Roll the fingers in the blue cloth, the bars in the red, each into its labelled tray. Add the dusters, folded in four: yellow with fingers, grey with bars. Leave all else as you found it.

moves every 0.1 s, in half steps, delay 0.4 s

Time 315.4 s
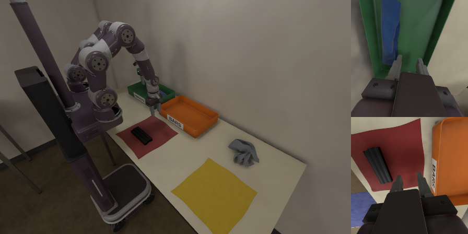C539 R465661462500600500572500569040e443541442 L435656559501600502428502431040e396550525

hold
hold
B498498500
B492492500
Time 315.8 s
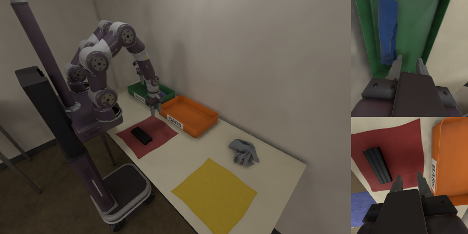C539 R465661462500600500572500569040e443541442 L434656558500600500428500431040e396550525

B483483500
B475473500
B467465500
B461459500
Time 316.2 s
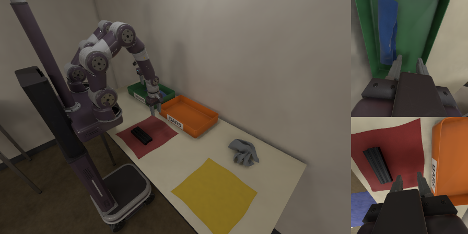C539 R465661461500600500572500569040e443541440 L434657557500600500428500431040e396550523

B457455500
B454452500
B454453500
B456454500
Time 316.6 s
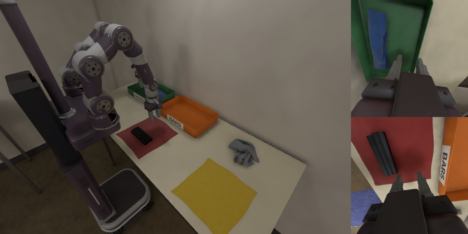C539 R465661445500600500572500569040e443541427 L434656541500600500428500431040e396550510

B460457499
B464462499
B470468500
B478478500
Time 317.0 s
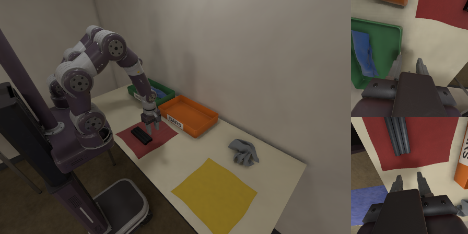C539 R465661414500600500572500569040e443541394 L434656510500600500428500431040e396550477

B487487500
hold
hold
hold
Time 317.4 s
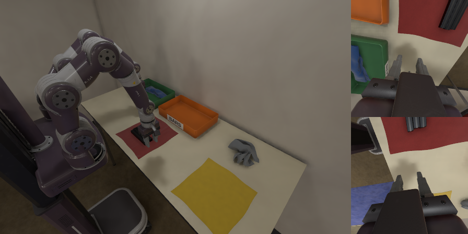C539 R465661394500600501572500569040e443541375 L435656491500600501428500431040e396550459

hold
hold
hold
hold
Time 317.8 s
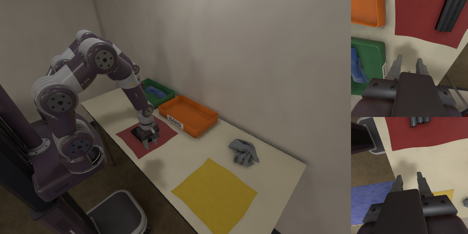C539 R465661394500600500572500569040e443541374 L434656490500600500428500431040e396550457

hold
hold
hold
hold
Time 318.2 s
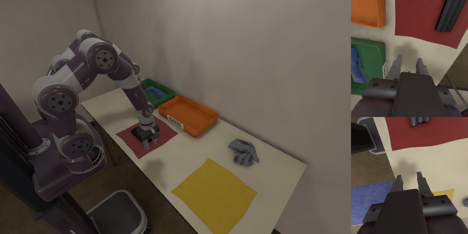C539 R465661393500600500572500569040e443541373 L434656490500600500428500431040e396550457

hold
hold
R483502508500500500497 L486502469500500500497
R466506518500500500495 L472508441500500500495
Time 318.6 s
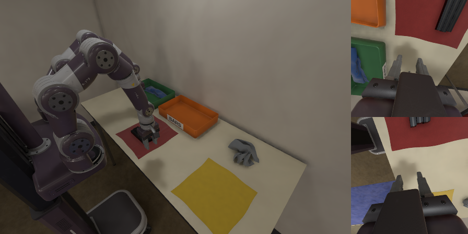C539 R465661394500600500572500569040e443541373 L434656490500600500428500431040e396550457

R459510520 L465510429
R462512519500500500497 L465512430500500500497
R465514515 L468516433
R467516516 L468520435
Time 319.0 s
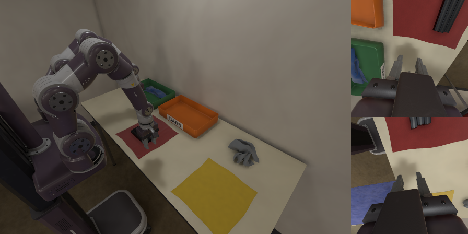C539 R463662395500600500572500569035e442541374 L433657486500600500428500431035e396549456

R467518516 L469520440
R467520516502500501497 L467522439498500501497
R467524514 L465530439498500499507
R467532514 L461538436500500500500
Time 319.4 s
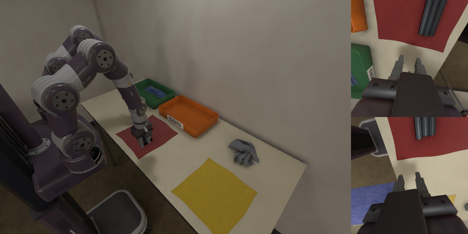C539 R456665399500600499572500569032e439542378 L426660472500600501428501431032e395544450

R467538514 L462546434
R466544512 L463554430
R468542510 L464554434
R473538507500500500503 L468548444498500499503
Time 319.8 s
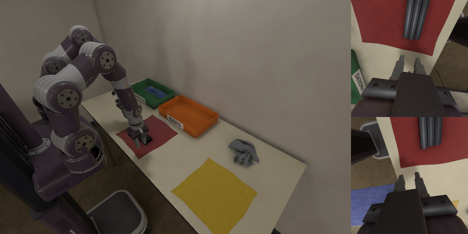C539 R449670402500600500572500569029e437546383 L419666459500600500428500431029e396544446

R478528506 L474538458
R484520504502500501496 L481528472500500500496
Re494512500 L488514484
R498502499
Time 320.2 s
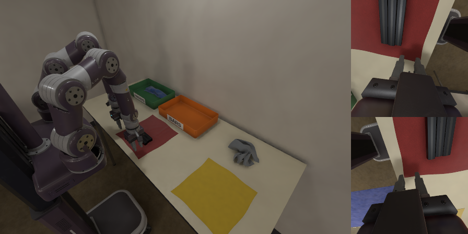C539 R443679405500600500572500569029e436553391 L412677446500600500428500431032e402550442

hold
hold
hold
R499516502 L500520500
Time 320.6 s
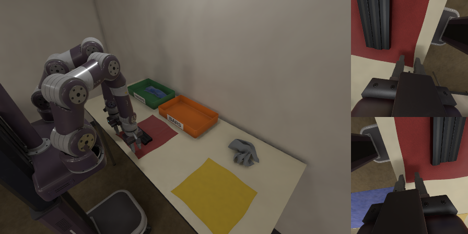C539 R440683406500600500572500569028e435557394 L409682441500600500428500431028e407555440

R503532505 L499538502
R505534503 L499540502
R504526501 L498528501
R500518500 L498520499
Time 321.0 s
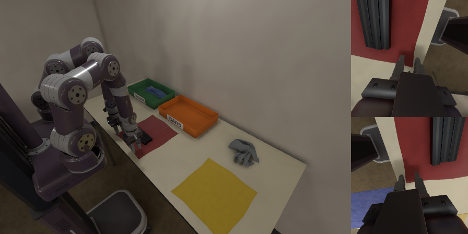C539 R440684406500600500572500569028e435558394 L409684441500600500428500431028e408557440

R498510499 L497512497
R498506499e490512483 L499506498e506506502
R498504499e490510483 L499506498e510508503
R498502499e496506493
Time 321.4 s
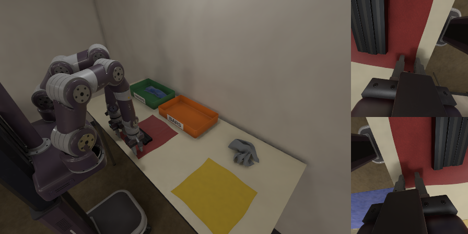C539 R441690407499600500572500569028e437563396 L409690441500600500428499431028e411563442

Re499504502
hold
R500502500500500500494 L500506500500500500494
hold
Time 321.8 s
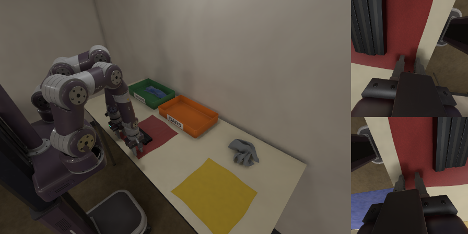C539 R441691407500600500572500569028e436565394 L409691441500600500428500431028e412564443

L499506502
hold
R500502500500500500495 L499506502500500500495
L501506502
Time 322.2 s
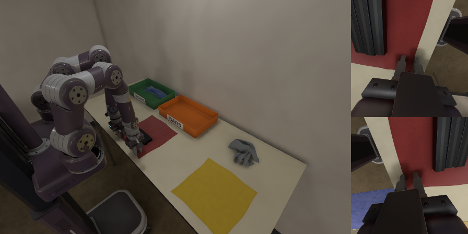C539 R441691407500600500572500569023e436565394 L409691441500600500428500431023e412564443

R501504502500500500494 L501506502500500500494
R503504503 L503506505
R505504503500500500496 L503506505500500500495
R505504503 L505506505
